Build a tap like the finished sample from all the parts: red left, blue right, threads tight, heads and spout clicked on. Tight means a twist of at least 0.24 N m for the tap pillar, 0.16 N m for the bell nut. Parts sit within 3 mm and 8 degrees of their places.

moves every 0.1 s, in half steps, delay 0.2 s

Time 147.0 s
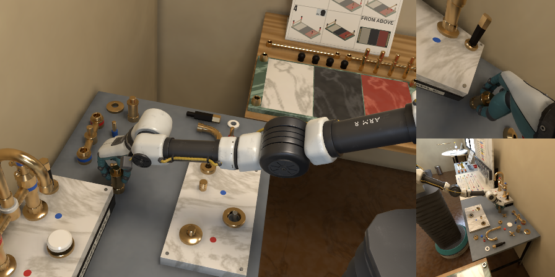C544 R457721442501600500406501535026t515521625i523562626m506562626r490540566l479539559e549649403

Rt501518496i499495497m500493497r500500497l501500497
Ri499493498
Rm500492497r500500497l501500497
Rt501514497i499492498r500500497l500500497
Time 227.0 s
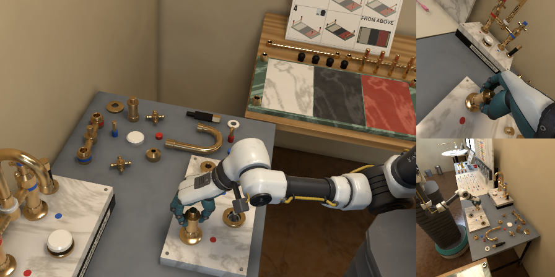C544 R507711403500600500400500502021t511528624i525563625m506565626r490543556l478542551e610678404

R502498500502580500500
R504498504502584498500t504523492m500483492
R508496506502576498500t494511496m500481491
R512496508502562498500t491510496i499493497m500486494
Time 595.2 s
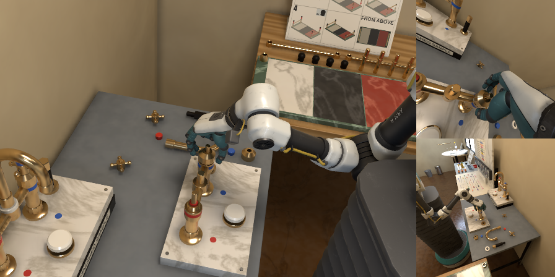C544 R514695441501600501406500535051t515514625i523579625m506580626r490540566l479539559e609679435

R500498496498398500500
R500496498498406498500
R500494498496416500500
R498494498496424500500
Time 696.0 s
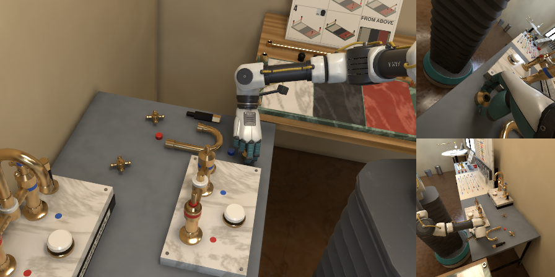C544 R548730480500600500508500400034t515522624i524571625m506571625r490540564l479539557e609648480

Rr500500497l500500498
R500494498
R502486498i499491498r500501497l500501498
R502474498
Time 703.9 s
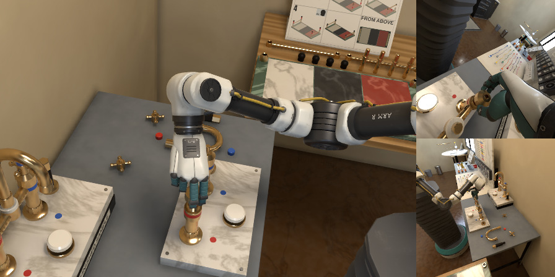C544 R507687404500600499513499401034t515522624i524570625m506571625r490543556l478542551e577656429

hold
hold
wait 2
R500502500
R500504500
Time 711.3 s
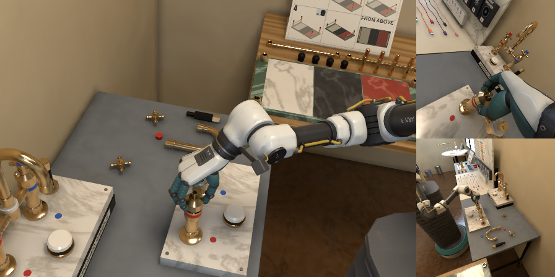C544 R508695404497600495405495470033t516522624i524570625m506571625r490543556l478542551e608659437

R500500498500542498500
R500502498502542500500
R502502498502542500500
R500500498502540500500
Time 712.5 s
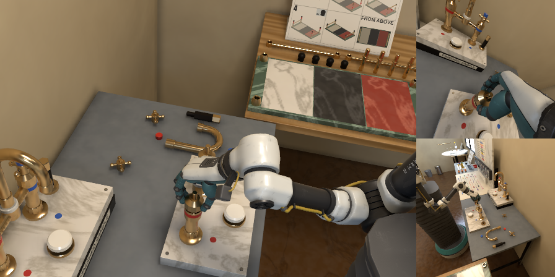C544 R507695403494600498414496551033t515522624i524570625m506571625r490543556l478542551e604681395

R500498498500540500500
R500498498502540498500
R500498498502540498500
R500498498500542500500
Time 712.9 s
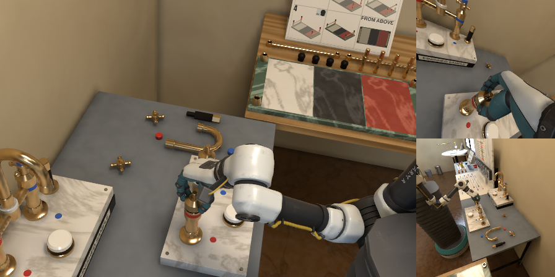C544 R507695403494600499429496571033t515522624i524569625m506571625r490543556l478542551e600682384

R500498498500540500500
R500498498500540500500
R500498498500540500500
R500498498500542500500
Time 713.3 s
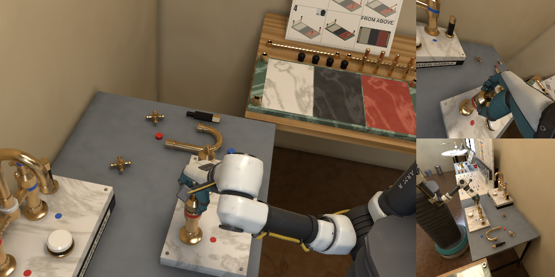C544 R506695403494600501455496589033t515522624i524569625m506571625r490543556l478542551e594681377

R502498498500542500500
R502498498502540500500
R502498498500532498500
R502498498500524498500
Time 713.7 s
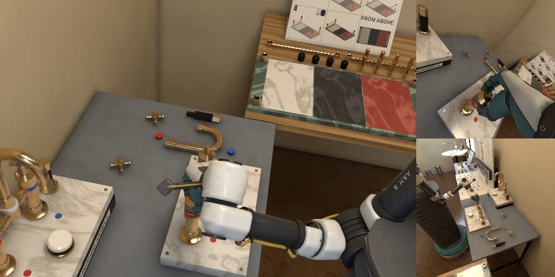C544 R506695403495600503481496598033t515522624i524569625m506571625r490543556l478542551e588679373

R502498498500512500500
hold
hold
hold
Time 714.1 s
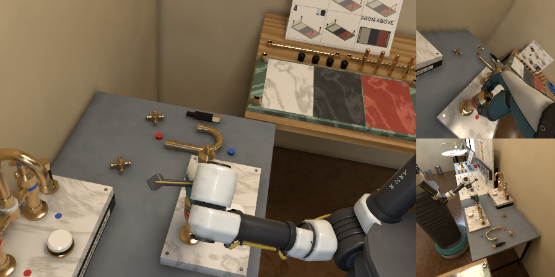C544 R506695404496600504495496600033t515522624i524569625m506571625r490543556l478542551e584678372

hold
Rt501508498i499497499m500495498
R502496498t500499500i500499500m500499500
Rt500498500i500502500m500502500
Rt500496500i500504500m500504500
Rt500493500i500509500m500508500r500499502l500499501
Ri500509500r500498504l501498505
Rt500496500i500505500m500504500r500499503l500498504
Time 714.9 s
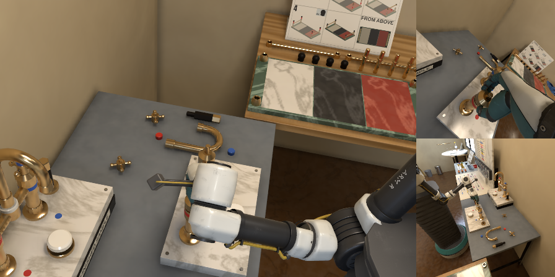C544 R506695404496600504495496600040t515519624i524572625m506574625r490543556l478542551e584678372

Rt500499500r500499506l501498506
R500496500498494498500
R502496498494484492500i499500500r500499505l501499504
R504496498492470492500r500500502
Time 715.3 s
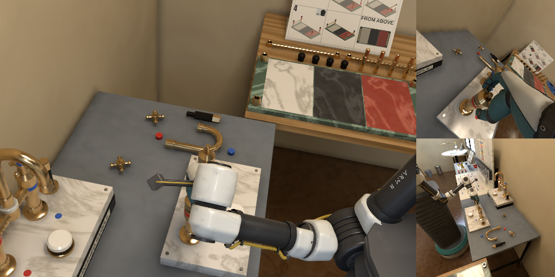C544 R506695403496600504495496600051t515514624i524579625m506580625r490541562l478539556e584678372

R504496498496456494500r500500502
R502498498498434498500
R502498498500410500500
R502496498500394502500
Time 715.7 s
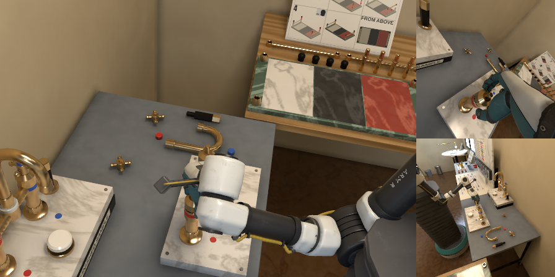C544 R507695403500600499471501596051t515514624i523579625m506580625r490541565l479539559e586679375

R502494500500386502500
R500496498500386502500
R500496498500388502500
R502496496500390500500
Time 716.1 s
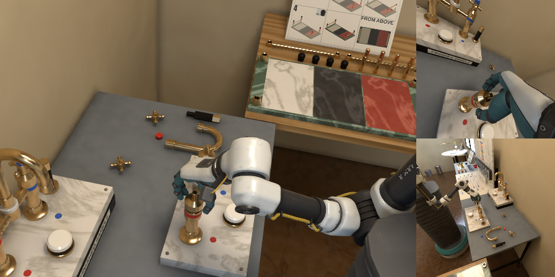C544 R507694404501600500415501553051t515514624i523579625m506580625r490541566l479539559e598681388

R502496496498390500500
R502496496498392500500
R502496496498398500500
R500496496498408500500
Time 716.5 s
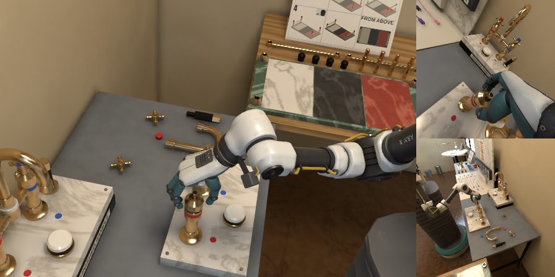C544 R508694404500600501402501481051t515514624i523579625m506580625r490541566l479539559e606671421

R498496498496420500500
R496496498498428500500
R498496500498430500500
R498496498498430500500
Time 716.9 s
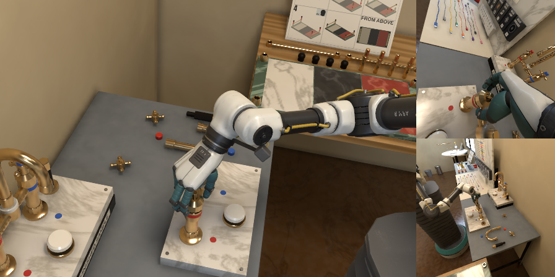C544 R508694404500600501426501432051t515514624i523579625m506580625r490541566l479539559e601655440

R500496500500430498500
R500496498500430498500
R502496498500430500500
R502498498500436500500
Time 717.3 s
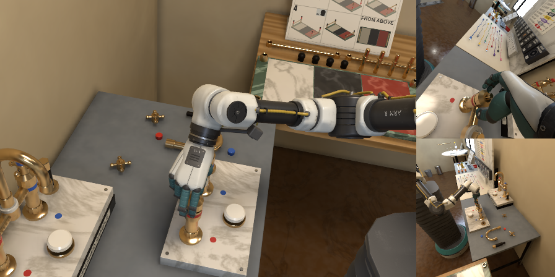C544 R508694404500600501471501404051t515514624i523579625m506580625r490541566l479539559e591655437

R500498498500448500500
R500498498500464500500
R502496498500482500500
hold
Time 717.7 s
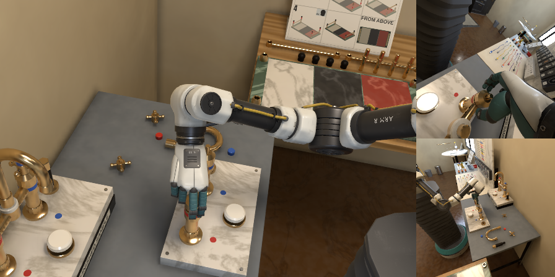C544 R507694404499600500512500401051t515514624i523579625m506580625r490541566l479539559e580659428

hold
R502496498502500500500
hold
R500498498
R500498498
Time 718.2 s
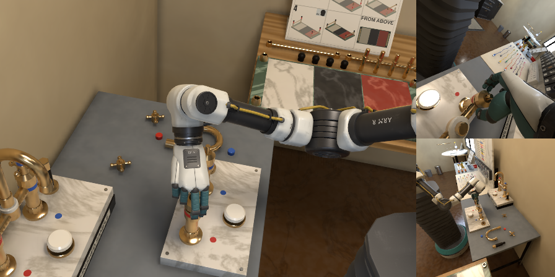C544 R508694404500600500517500401051t515514624i523579625m506580625r490541566l479539559e578659426

hold
R500496498
R498498500
hold
hold
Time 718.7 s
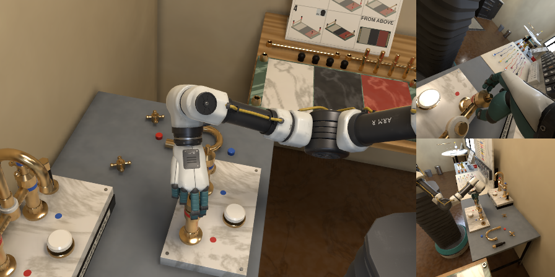C544 R507694404500600500517500401051t515514624i523579625m506580625r490541566l479539559e577659426

hold
Rt500505500i500495500m500495500
hold
Rt500505500m500495500
Rt500504500i500495500m500495500
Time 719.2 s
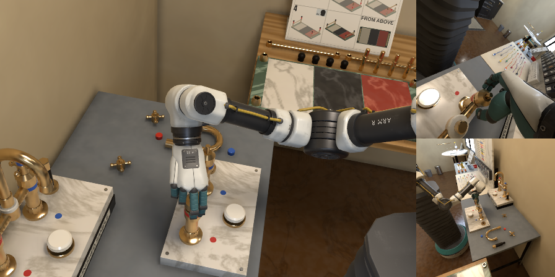C544 R507695404500600500517500401049t515514624i523579625m506579625r490541566l479539559e577659426

Rt500504500m500495500
Rt500504500i500496500m500495500
Rt500501500i500499500m500499500
Rt501508499i500497500m500497499r500500499l500501499
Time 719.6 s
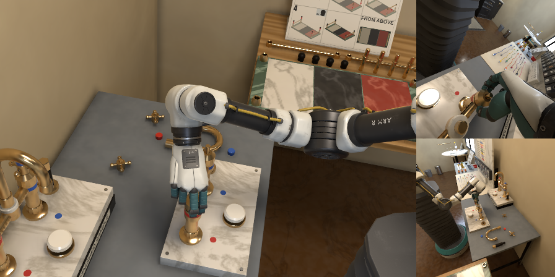C544 R507695404500600500517500401038t515520624i523572625m506572626r490541566l479539559e577660426

Rt501514497i500494499m500494498r500500497l500500498
Rt501517496i499492498m500492497l501500497
Rr500500497l501500497
Rt501517496i499491498m500490497r500500497
Rl500500498
Rr500500497l500500498
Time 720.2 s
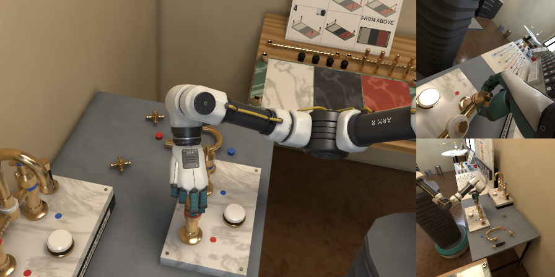C544 R507695404500600500517500401035t515522624i524571625m506571625r490540563l479539557e577659426

hold
Rr500501497l500501498
R502498498500504500500
R502498496500510500500
R502498496500518500500r499501498l500501499
R500500498500524500500
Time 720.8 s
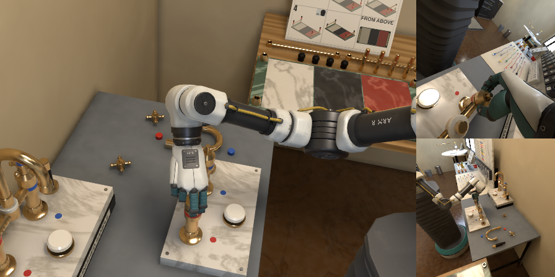C544 R507695404500600500516500401034t515522624i524571625m507571625r490541558l479540553e577659426

R500500498500534500500
R500498498500544500500t502518496r500501499l500501499
R502498500500552500500
R502498500500554500500
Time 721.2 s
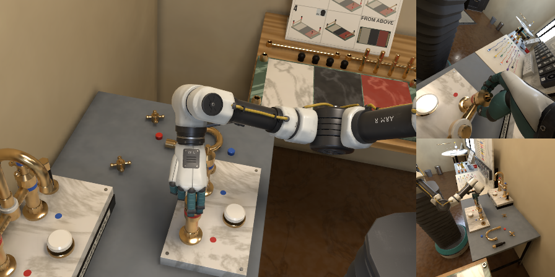C544 R507695404500600500500500400034t515521624i524570625m507571625r490542557l479541552e581659429

R500498498500554500500
R500498498500552500500
R500498500500552502500
R500498500500552502500
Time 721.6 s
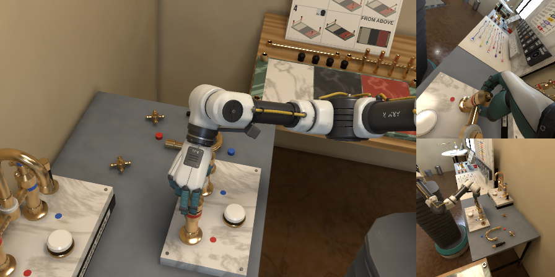C544 R507695404500600500465501406034t515521624i524570625m507571625r490543556l478542551e591656437

R500498500500554500500
R500498498500554500500
R500500498500556500500
R500500498500560500500
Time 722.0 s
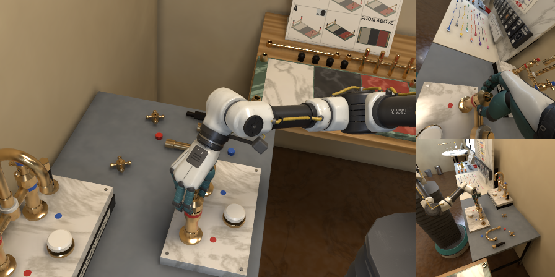C544 R507695404500600500434500425034t515522624i524571625m507571625r490543556l478542551e599654440

R500500498500568500500
R500500498502576500500
R500500498502584500500
R500500498500586498500
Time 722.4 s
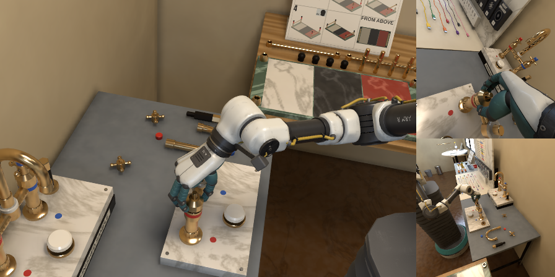C544 R507695404500600499409500458034t515522624i524570625m507571625r490543556l478542551e605660435

R500500498500588498500
R502500498502588498500
R502500496502586498500
R502500496502586498500
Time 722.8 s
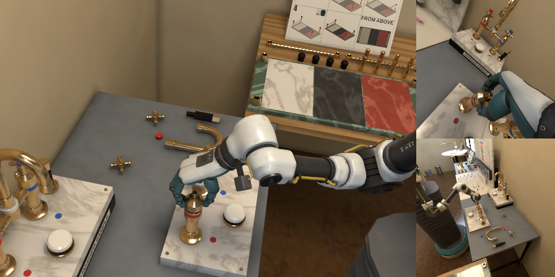C544 R507695404500600499401500515034t515522624i524570625m507571625r490543556l478542551e605676412

R500500496502588498500
R500500496502588498500
R500500496500586498500
R500500498500586498500
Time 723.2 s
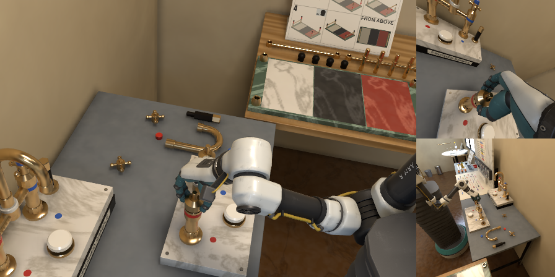C544 R507695404500600499426500568034t515522624i524570625m507571625r490543556l478542551e598681386

R500500498500572498500t503517496
R500500498500556498500
R500500498500534500500
hold
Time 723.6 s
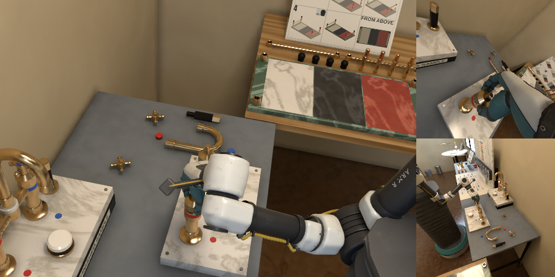C544 R507695404500600499474501597034t515522624i524570625m507571625r490543556l478542551e587679375

hold
hold
hold
Rt502511498i499495499m499494498
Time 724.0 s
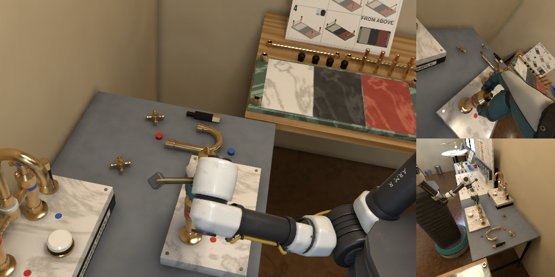C544 R507695404499600500489500599034t515522624i524570625m507571625r490543556l478542551e584678374

R500498498t500502500i500499500m500499500
Rt500498500i500502500m500502500
Rt500496500i500504500m501504500
Rt500495500i500506500m500506500r500499501l500499501
Rt500495500m500506500r500497503
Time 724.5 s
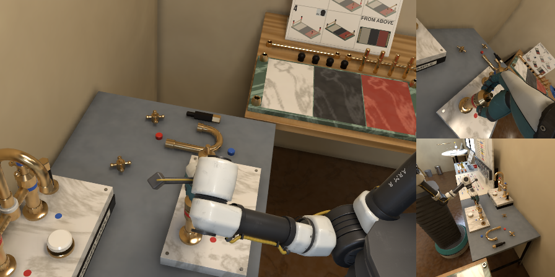C544 R507695404499600499489501599037t515520624i524572625m507572625r490543556l478542551e583678374

Rt500498500m499503500r500498506l501498505
Rr500499504l501499504
R502496498500496500500r500500503
R502494498500486500500r500500502l501498503
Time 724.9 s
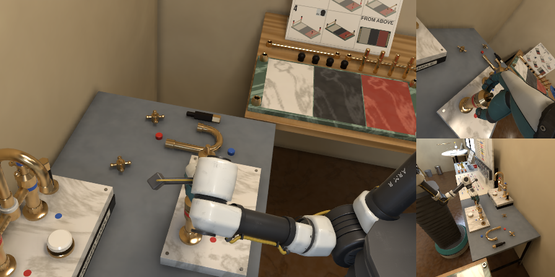C544 R507695404500600499489501599047t515515624i524577625m507578625r490540559l478540553e583678374

R502494498500472500500r500500502
R502496498500458500500r500500502l500499503
R502498498500440500500r500500502
R502498498500416500500r500500502
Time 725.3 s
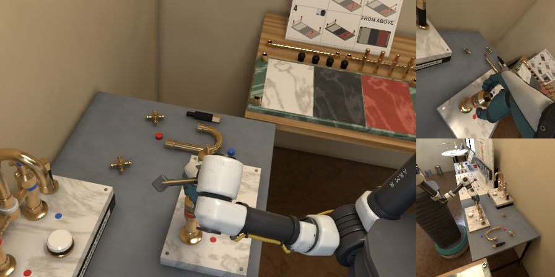C544 R507695403500600499476501597047t515516624i524577625m506578625r490540563l479538557e585679375

R502496498500398500500r500500502l500501501
R502496498500390502500
R500496498500388502500
R500496498500390502500
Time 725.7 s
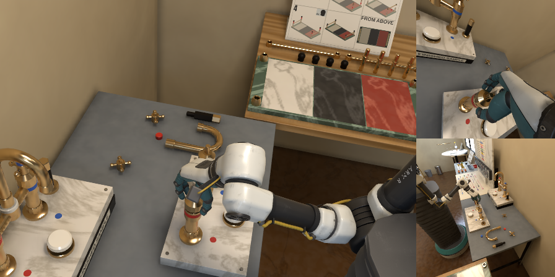C544 R507695403501600499426501567047t515516624i524577625m506578625r490540565l479539559e595681383

R500496496500392500500
R502496496498392500500
R502496496498394500500
R502496496498402500500
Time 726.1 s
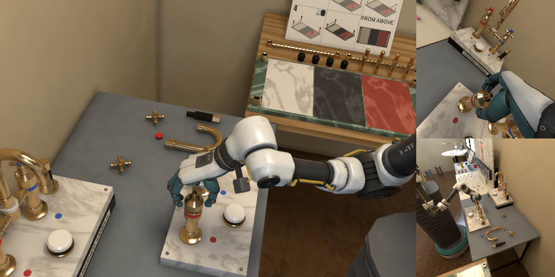C544 R507695404501600501400501498047t515516624i524577625m506578625r490540566l479539559e605675413

R500498496496412500500
R498496498496420500500
R498496498498428500500
R498496498500432500500
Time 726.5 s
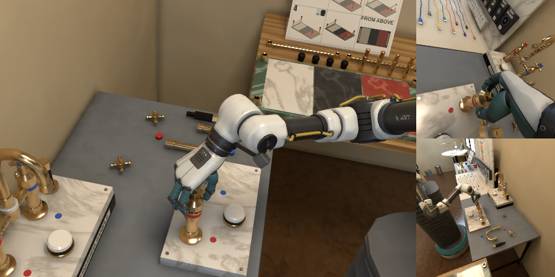C544 R508695404500600501422501438047t515516624i524577625m506578625r490540566l479539559e603658437

R498498498500432500500
R498496498498432500500
R500496498498432498500
R500496498500432498500
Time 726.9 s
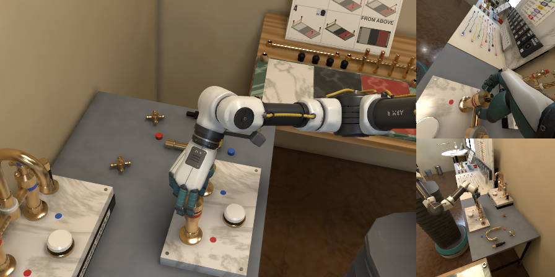C544 R507695404500600501459500409047t515516624i524577625m506578625r490540566l479539559e594655438

R500498498500434500500
R500496498500446500500
R500496498500460500500
R500496498502478500500
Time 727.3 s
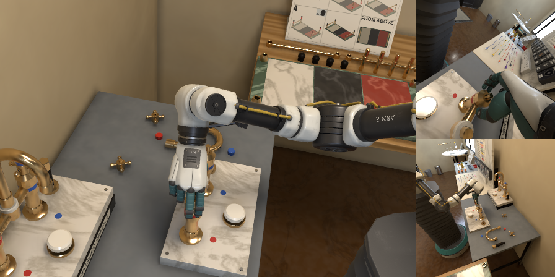C544 R507695404500600500498500400047t515516624i524577625m506578625r490540566l479539559e582658430

R502498500
hold
hold
Rt500501500i499499500m500499500
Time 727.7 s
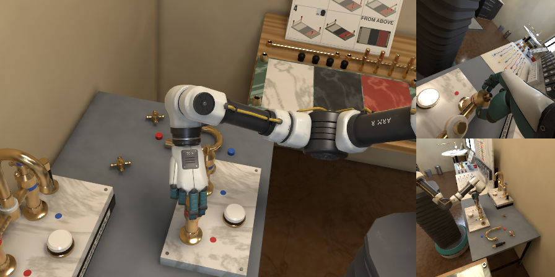C544 R507695404500600500517500401047t515516624i524577625m506578625r490540566l479539559e577660425

Rt500505500i499495500m500495500
hold
Rt500505500i500495500m500495500
Rt500499500i500496500m500495500
Ri500495500m500495500
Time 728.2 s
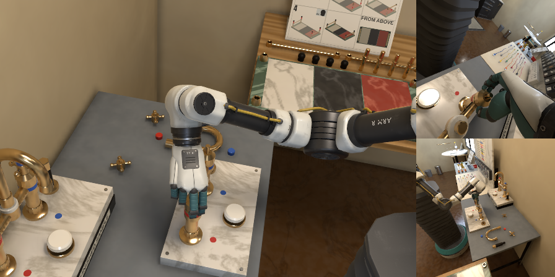C544 R507695404500600500517500401040t515519624i523573625m506574625r490540566l479539559e577660425

Ri500501500m500498500
Rt500507499i500498499m500498499
Rt501515498i499495499m500495498r500500497l500500498
Rt501516497i499493498m500494497l501500497
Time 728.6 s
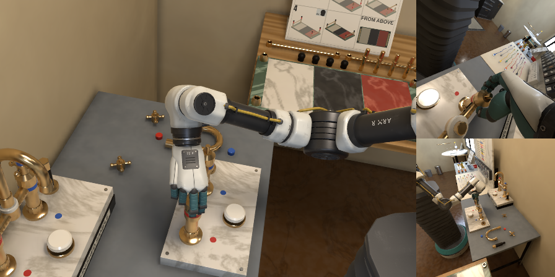C544 R507695404500600500517500401038t515518624i524571626m506571626r490540566l479539559e577660425

Rt500511498i499494499m500494498r500500497
Rt500511498i500493499m500493498r500500497l501501497
R502496496500502500500t500512498r500500497
R500498496500506500500l500500498
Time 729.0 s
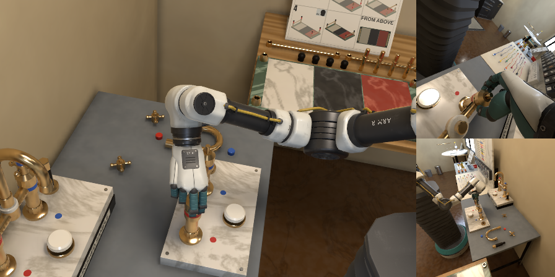C544 R507695404500600500517500401035t515521624i523571625m506571625r490540563l479539557e577660425

R500500498500512500500t501513498r500500497l500500498
R502500498500520500500t501514497l500500498
R502500498500526500500t501516497i498493499m500492498r500501497l500501498
R502498498500538500500t501518496i498492498l500501498
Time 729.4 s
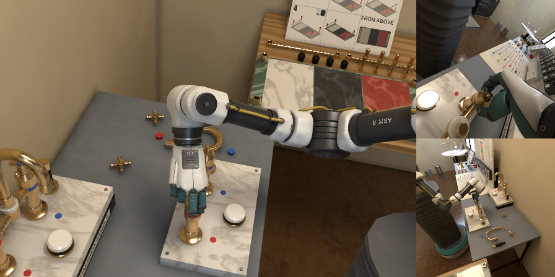C544 R507695404500600500513500401035t515520624i524570625m506570625r490540560l479540554e578660426

R502498498500546500500t502517496
R502498498500552500500r500501499l500501499
R502498498500554500500
R502498498500554502500
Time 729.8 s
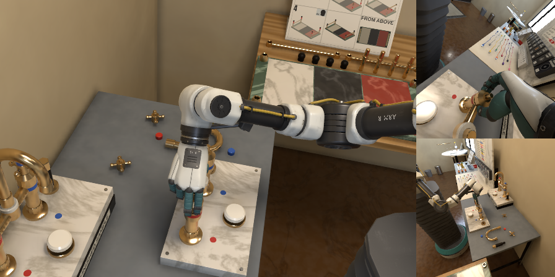C544 R507695404500600500485500401034t514521624i524570625m506570625r490541557l479541552e584658432

R502498498500554502500r499501499
R502498498500552500500
R500496496500552500500
R500496496500554500500
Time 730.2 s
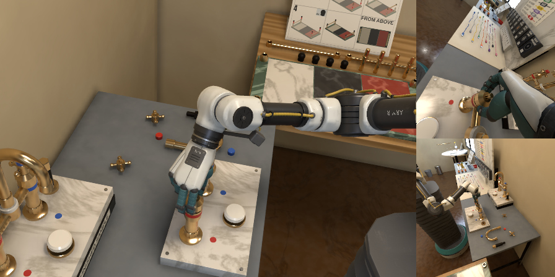C544 R507695404500600500454500411034t514521624i524570625m506570625r490542557l478541551e594655438

R500496498500554500500t504517497m499491497r500501500
R500498498500558500500
R502498498502562500500
R502498498502572500500
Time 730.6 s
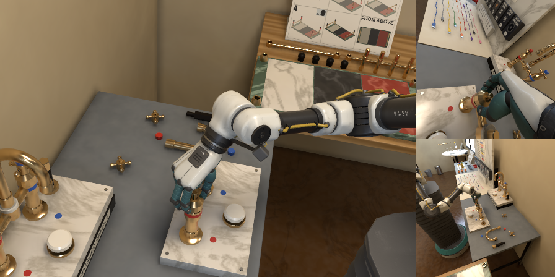C544 R507695404500600500422500437034t515521624i523570625m506570625r490542556l478542551e601655440

R500498498500580500500
R500498498500584500500
R500498498502586500500
R500498496502588498500
